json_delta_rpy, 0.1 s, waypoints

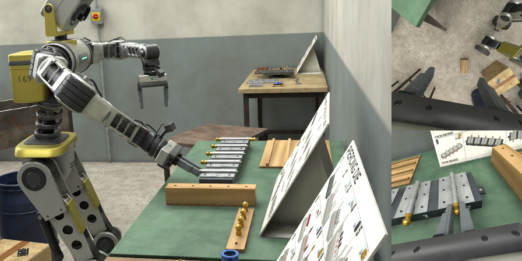R 493 -303 42, 84 -14 -52, -17 -99 0, 13. L 310 271 151, 0 0 -100, -96 -29 0, 88. Base. Camera 559 -1851 511, -4 98 -22, 100 3 -5

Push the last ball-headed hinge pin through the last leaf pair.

{"right": {"position": {"x": -2.0, "y": -0.1, "z": 0.0}, "rotation": {"roll": 0.2, "pitch": 0.0, "yaw": 0.4}, "grip": 0.25}, "left": {"position": {"x": -0.4, "y": 0.3, "z": -0.5}, "rotation": {"roll": 0.2, "pitch": -0.1, "yaw": 0.1}, "grip": 0.89}, "base": {"forward": 0.4, "left": -0.2, "turn_left": 0.0}}
